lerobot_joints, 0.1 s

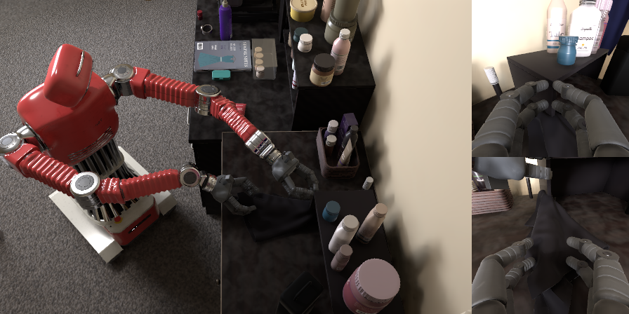R joints 114 -9 -91 50 -126 37 -43, 820 227 47, 75 49 -44, 55 -84 0, 52, tips 18 -34 147, 18 34 147, -18 34 147, -18 -34 147. L joints 107 31 -67 49 -136 31 -61, 970 343 142, 98 0 -21, 0 -100 -1, 6, tips 19 11 146, 18 -11 147, -18 -10 146, -18 10 146. Torso joints 156. Camera 1248 -284 1300, -39 40 -83, 72 70 0
{"right_j1.pos": 113.6, "right_j2.pos": -9.4, "right_j3.pos": -91.3, "right_j4.pos": 49.7, "right_j5.pos": -126.2, "right_j6.pos": 37.1, "right_j7.pos": -43.5, "right_grip.pos": 42, "right_thumb_x.pos": 18.4, "right_thumb_y.pos": -34.1, "right_thumb_z.pos": 147.0, "right_index_x.pos": 18.4, "right_index_y.pos": 34.3, "right_index_z.pos": 146.8, "right_middle_x.pos": -18.4, "right_middle_y.pos": 34.4, "right_middle_z.pos": 146.9, "right_ring_x.pos": -18.4, "right_ring_y.pos": -34.3, "right_ring_z.pos": 146.6, "left_j1.pos": 107.2, "left_j2.pos": 30.8, "left_j3.pos": -67.0, "left_j4.pos": 48.7, "left_j5.pos": -136.2, "left_j6.pos": 31.2, "left_j7.pos": -60.8, "left_grip.pos": 5, "left_thumb_x.pos": 18.5, "left_thumb_y.pos": 11.0, "left_thumb_z.pos": 146.2, "left_index_x.pos": 18.4, "left_index_y.pos": -10.9, "left_index_z.pos": 146.7, "left_middle_x.pos": -18.4, "left_middle_y.pos": -10.3, "left_middle_z.pos": 146.3, "left_ring_x.pos": -18.4, "left_ring_y.pos": 10.3, "left_ring_z.pos": 146.2, "t1.pos": 156.4}

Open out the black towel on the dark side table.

{"right_j1.pos": 115.5, "right_j2.pos": -8.6, "right_j3.pos": -90.2, "right_j4.pos": 50.6, "right_j5.pos": -124.0, "right_j6.pos": 38.6, "right_j7.pos": -45.0, "right_grip.pos": 44, "right_thumb_x.pos": 18.4, "right_thumb_y.pos": -36.2, "right_thumb_z.pos": 147.0, "right_index_x.pos": 18.4, "right_index_y.pos": 36.3, "right_index_z.pos": 146.8, "right_middle_x.pos": -18.4, "right_middle_y.pos": 35.9, "right_middle_z.pos": 146.9, "right_ring_x.pos": -18.4, "right_ring_y.pos": -36.4, "right_ring_z.pos": 146.6, "left_j1.pos": 107.2, "left_j2.pos": 30.7, "left_j3.pos": -67.0, "left_j4.pos": 48.5, "left_j5.pos": -136.2, "left_j6.pos": 31.2, "left_j7.pos": -60.9, "left_grip.pos": 4, "left_thumb_x.pos": 18.5, "left_thumb_y.pos": 10.8, "left_thumb_z.pos": 146.1, "left_index_x.pos": 18.4, "left_index_y.pos": -10.5, "left_index_z.pos": 145.9, "left_middle_x.pos": -18.4, "left_middle_y.pos": -10.2, "left_middle_z.pos": 146.0, "left_ring_x.pos": -18.4, "left_ring_y.pos": 10.7, "left_ring_z.pos": 146.0, "t1.pos": 156.5}
